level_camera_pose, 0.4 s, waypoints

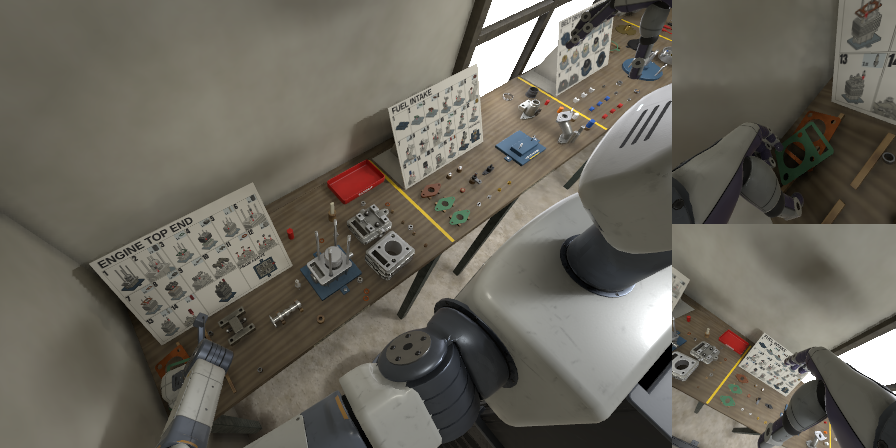R 466 328 558, 0 100 0, -58 0 82, 96, tips 15 -12 123, 21 106 124, 4 106 125, -13 107 122, -28 104 102. L -359 901 108, 0 100 0, 95 0 30, 44, tips 15 -6 122, 15 -85 120, 6 -44 74, -10 -40 66, -21 -39 60. Base. Camera 950, 0 84 54, 100 0 0
R617582389500600500442500582096t500500500i500500500m500500500r500500500l500500500 L410725277500600500595500530044t500500500i500500500m500500500r500500500l500500500 B500500500

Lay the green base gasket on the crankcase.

R617582390 L410729277500600500596500529018t502481484i502515487
